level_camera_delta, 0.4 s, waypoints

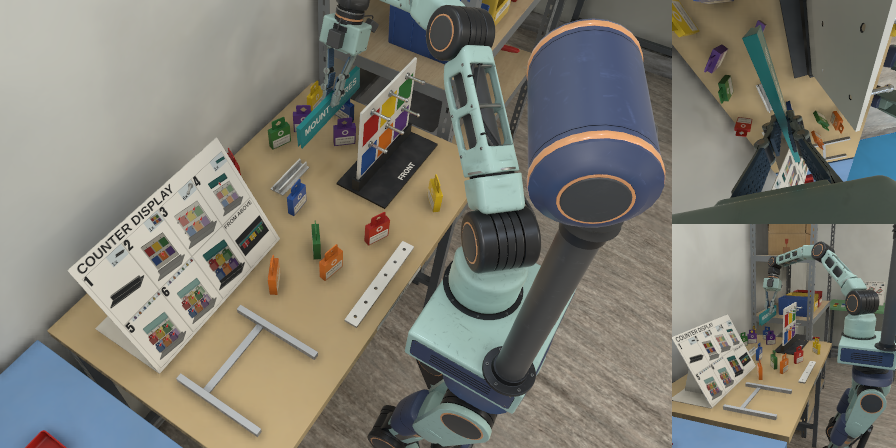R -6 952 1135, -21 93 -29, 83 1 -56, 12. Base. Camera 2018, 0 79 62, 100 0 0

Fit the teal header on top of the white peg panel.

R581446515494499503488
